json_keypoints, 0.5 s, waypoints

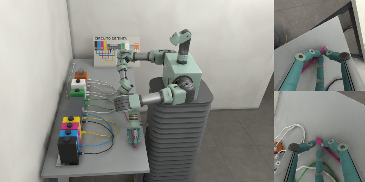R 389 -288 33, 10 -63 -77, -12 76 -64, 23, tips 0 -19 146, 17 10 147, -17 10 146. L 323 221 25, -3 64 -76, -3 76 64, 8, tips 0 20 147, 9 -1 144, -8 -1 144. Base. Camera 470 1318 1181, -11 -82 -56, -99 10 4
{"right": {"points": [377.6, -212.0, 124.9, 391.9, -304.3, 46.7, 386.7, -271.7, 19.0], "thumb": [0.0, -19.4, 146.4], "index": [16.9, 10.1, 146.8], "middle": [-17.0, 9.5, 146.4]}, "left": {"points": [326.0, 144.1, 117.0, 322.4, 232.2, 34.5, 323.3, 210.5, 16.2], "thumb": [0.0, 19.6, 146.6], "index": [8.7, -0.9, 144.5], "middle": [-8.1, -1.1, 144.4]}, "base": [0.0, 0.0, 0.000]}

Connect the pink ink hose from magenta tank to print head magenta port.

{"right": {"points": [379.5, -214.2, 102.8, 393.4, -307.4, 25.1, 388.3, -273.0, -3.9], "thumb": [0.0, -20.1, 146.5], "index": [17.6, 10.3, 147.1], "middle": [-18.2, 11.2, 147.2]}, "left": {"points": [325.5, 145.1, 117.2, 321.9, 231.8, 33.3, 322.8, 212.9, 17.4], "thumb": [0.0, 19.6, 146.2], "index": [-5.5, 1.3, 136.8], "middle": [5.7, 1.3, 137.4]}}
